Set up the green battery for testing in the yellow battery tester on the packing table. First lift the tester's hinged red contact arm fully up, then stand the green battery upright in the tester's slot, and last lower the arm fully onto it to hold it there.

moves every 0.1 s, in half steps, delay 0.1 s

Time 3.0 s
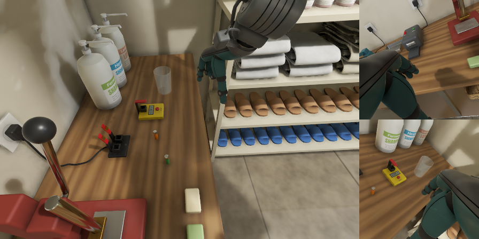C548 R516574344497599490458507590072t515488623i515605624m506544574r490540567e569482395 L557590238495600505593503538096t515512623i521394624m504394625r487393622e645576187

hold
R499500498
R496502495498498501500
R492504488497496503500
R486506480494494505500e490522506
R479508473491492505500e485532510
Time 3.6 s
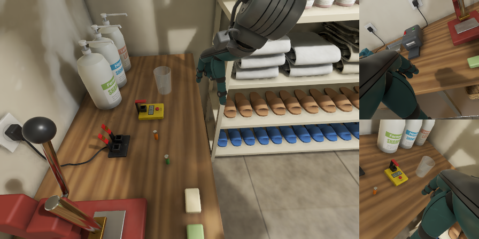C548 R515575343496599489456508590072t515488623i515605624m506544574r490540567e568483395 L557590238495600505593503538096t515512623i521394624m504394625r487393622e645576187

R476508465490488506500e483536511
R471508459488488510500e481542511
R467508455485488513500e481548511
R466508450482486513500e481558511
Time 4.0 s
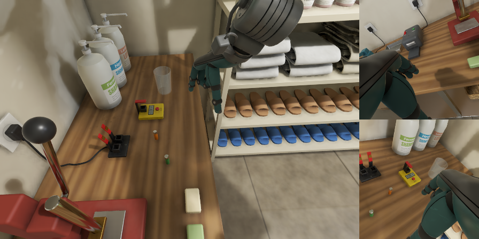C548 R509577334491598480448512585072t515488623i515605624m506544574r490540567e564493397 L557590238495600505593503538096t515512623i521394624m504394625r487393622e645576187

R460506447479486515500e482566513
R457504447477488517500e483574514
R456500448477490519500e487582516
R453498451476492521500e490590513
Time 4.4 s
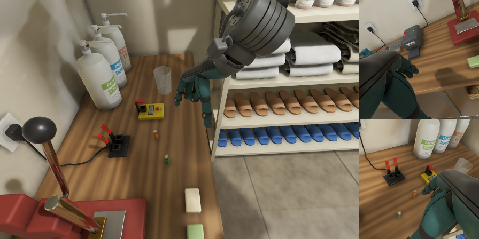C548 R500577323483592465439518577072t515488623i515605624m506544574r490540567e560509401 L557590238495600505593503538096t515512623i521394624m504394625r487393622e645576187

R450496456474494522500e495590510
R447494466474498522500e502596509
R446492477474502525500e509598508
R445492491475506526500e517600504
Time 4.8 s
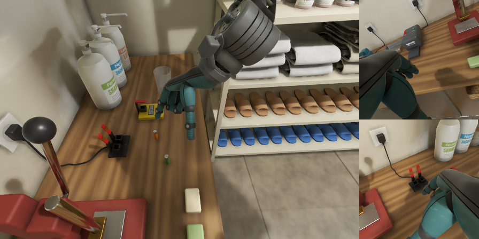C548 R490576314473582450433521571072t515488623i515605624m506544574r490540567e560524402 L557590238495600505593503538096t515512623i521394624m504394625r487393622e645576187

R445494510478510524500e525602502
R447496524480514523500e533608496
R448504541481518524500e540606492
R448508560485522523500e546600489
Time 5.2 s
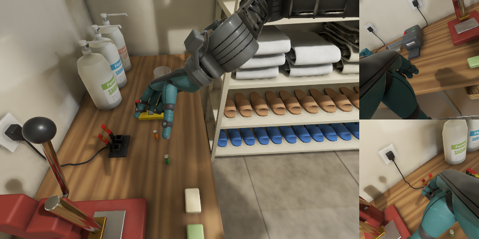C548 R478574315456567440434522572072t515488623i515605624m506544574r490540567e564545402 L557590238495600505593503538096t515512623i521394624m504394625r487393622e645576187

R451512576490526522500e550596484
R456518587494528521500e553590479
R467528597497530518500e557584475
R479540605500530513500e559578471
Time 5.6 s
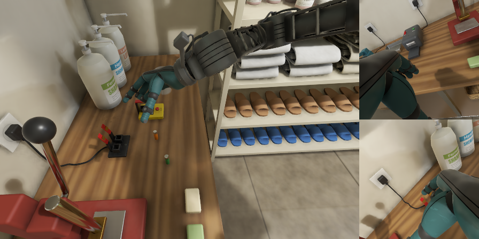C548 R466576330436553444444518581072t515488623i515605624m506544574r490540567e575566399 L557590238495600505593503538096t515512623i521394624m504394625r487393622e645576187

R490550608502530509500e561572469
R501556609505530506500e561566467
R513562607508530503500e560558465
R522566602508530501500e558552463
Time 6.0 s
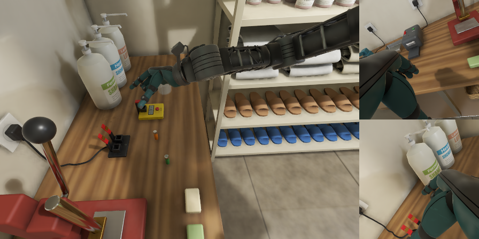C548 R463587357421549463464513592072t515488623i515605624m506544574r490540567e591584391 L557590238495600505593503538096t515512623i521394624m504394625r487393622e645576187

R528566594509528498500e554544465
R534566586510524497500e551538464
R536562577510522494500e548532467
R540558568509520492500e542526469
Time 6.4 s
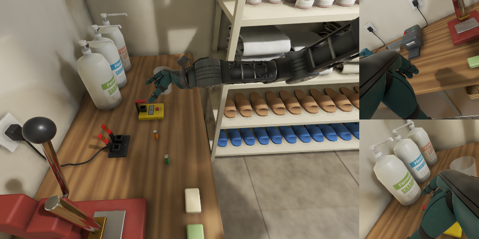C548 R469599375417552479480508598072t515488623i515605624m506544574r490540567e600590386 L557590238495600505593503538096t515512623i521394624m504394625r487393622e645576187

R538550557509516495500e538520473
R535546547508512494500e532516478
R530536538506510495500e524512482
R521526527505508496500e517510486
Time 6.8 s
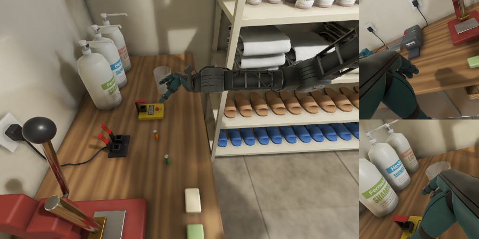C548 R478612389418557493493502600072t515488623i515605624m506544574r490540567e609595379 L557590238495600505593503538096t515512623i521394624m504394625r487393622e645576187

R514516517503506497500
R506508508
hold
R500500500
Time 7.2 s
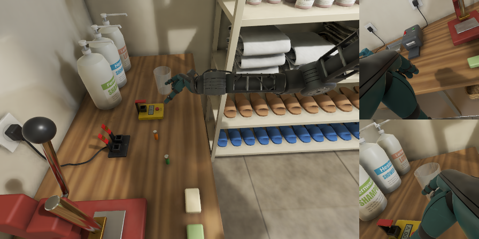C548 R480615393419559497496500600072t515488623i515605624m506544574r490540567e610596378 L557590238495600505593503538096t515512623i521394624m504394625r487393622e645576187

hold
hold
R488512492500500503500t500511501i500483501
R474524485501500504500
R462536477501500507500t500513501i500485501
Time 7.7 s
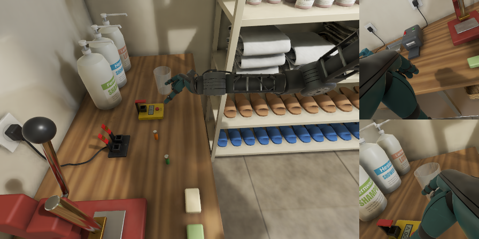C548 R478617392418558497496500600062t515493624i515596625m506544574r490540567e608597376 L557590238495600505593503538096t515512623i521394624m504394625r487393622e645576187

R456542477499500508500t500512500i500487500
R456542479499500508500t500513500i500487500e463508471
R459536485499500508500t500513500i500488500e463504479
R465528493500500506500t500512500i500490500
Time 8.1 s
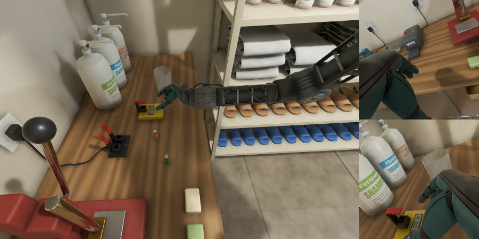C548 R469625388415553497497500600038t515509624i515578625m506544574r490540567e601599370 L557590238495600505593503538096t515512623i521394624m504394625r487393622e645576187

R472522498500500506500t500511500i500496500
R484512500t500509500i500496500
R494504500t500505499i500491498r500500499
Rt500502500i499498500
